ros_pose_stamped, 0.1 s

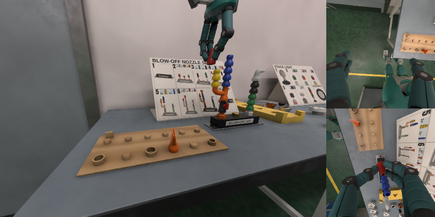R 476 -251 233, 7 0 -100, 100 -7 7, 9, tips 0 -13 145, 12 13 147, -12 13 147. L 464 245 338, 0 0 -100, 0 -100 0, 126, tips 0 75 145, 12 -74 147, -12 -74 147. Base. Head -16 15. Camera 189 -25 165, 93 -26 -26, -27 -96 0
right_pose: {position: {x: 0.4756, y: -0.2515, z: 0.2331}, orientation: {x: 0.731, y: 0.682, z: 0.025, w: 0.024}}
right_gripper: {position: 0.0090}
right_thumb: {thumb_x: 0.0000, thumb_y: -0.0127, thumb_z: 0.1446}
right_index: {index_x: 0.0115, index_y: 0.0134, index_z: 0.1467}
right_middle: {middle_x: -0.0115, middle_y: 0.0133, middle_z: 0.1471}
left_pose: {position: {x: 0.4643, y: 0.2454, z: 0.3376}, orientation: {x: -1.000, y: 0.000, z: 0.001, w: 0.000}}
left_gripper: {position: 0.1261}
left_thumb: {thumb_x: 0.0000, thumb_y: 0.0752, thumb_z: 0.1454}
left_index: {index_x: 0.0115, index_y: -0.0741, index_z: 0.1465}
left_middle: {middle_x: -0.0115, middle_y: -0.0741, middle_z: 0.1465}
base: {forward: 0.0000, left: 0.0000, turn_left: 0.000}
head: {pan: -0.273, tilt: 0.261}

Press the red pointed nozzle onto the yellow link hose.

right_pose: {position: {x: 0.4832, y: -0.2806, z: 0.2421}, orientation: {x: 0.730, y: 0.682, z: 0.030, w: 0.031}}
right_gripper: {position: 0.0000}
right_thumb: {thumb_x: 0.0000, thumb_y: 0.0023, thumb_z: 0.1376}
right_index: {index_x: 0.0115, index_y: -0.0016, index_z: 0.1398}
right_middle: {middle_x: -0.0115, middle_y: -0.0026, middle_z: 0.1400}
left_pose: {position: {x: 0.4641, y: 0.2453, z: 0.3381}, orientation: {x: -1.000, y: 0.000, z: 0.001, w: 0.001}}
base: {forward: 0.0000, left: 0.0001, turn_left: 0.000}
